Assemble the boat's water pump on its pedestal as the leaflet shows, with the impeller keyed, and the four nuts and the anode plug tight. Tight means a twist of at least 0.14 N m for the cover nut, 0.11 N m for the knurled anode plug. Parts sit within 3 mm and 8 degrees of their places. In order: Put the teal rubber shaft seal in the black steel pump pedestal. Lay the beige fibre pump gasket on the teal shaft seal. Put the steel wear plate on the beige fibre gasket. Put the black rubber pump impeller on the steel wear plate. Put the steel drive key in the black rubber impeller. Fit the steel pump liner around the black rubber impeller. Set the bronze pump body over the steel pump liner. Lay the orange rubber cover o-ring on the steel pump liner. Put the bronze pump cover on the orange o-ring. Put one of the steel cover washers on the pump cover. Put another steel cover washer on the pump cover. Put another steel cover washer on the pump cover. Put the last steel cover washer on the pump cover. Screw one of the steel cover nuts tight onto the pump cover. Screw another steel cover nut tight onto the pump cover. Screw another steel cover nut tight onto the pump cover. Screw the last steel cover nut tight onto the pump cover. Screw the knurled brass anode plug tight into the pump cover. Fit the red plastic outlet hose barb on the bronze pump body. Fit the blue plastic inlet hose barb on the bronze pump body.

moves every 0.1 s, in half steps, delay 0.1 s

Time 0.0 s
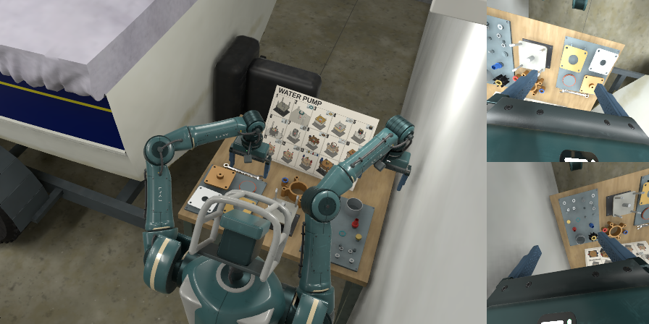C547 R619779497499600500407499538110e565754454 L521813533500600501407500537110e453763505

hold
R500496500 L500496500
R500486500e500484500 L500484500e500484500
R500470500e500468500 L500470500e500468500
R500456500e500458500 L500458500e500458500
R500448500e506456499 L500448500e501456498
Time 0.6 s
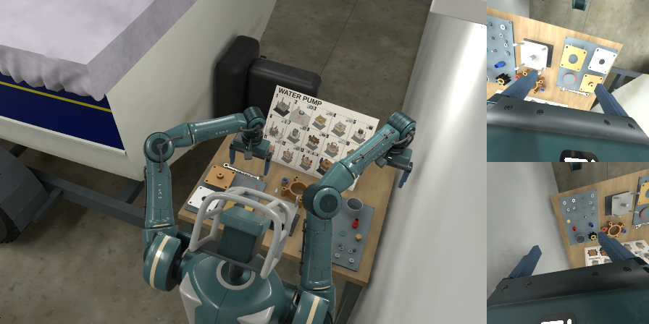C547 R619773497499600500407499538110e565749454 L521807533500600501407500537110e453757505

R500450500e506456499 L500448500e501456498
R500456500e500458500 L500456500e500458500
R500456500e500458500 L500458500e500458500
R500458500e500458500 L500460500e500458500
R500458500e500458500 L500458500e500458500
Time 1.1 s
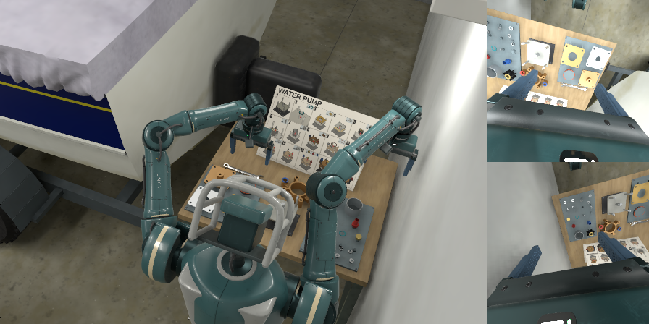C547 R618760497499600500407499538110e566737454 L521794533501600501407500537110e454746505

R500460500e500458500 L500458500e500458500
R500460500e500460500 L500460500e500460500
R500460500e500460500 L500462500e500460500
R500466500e496460502 L500468500e499462502
R500480500e490468502 L500480500e497470503
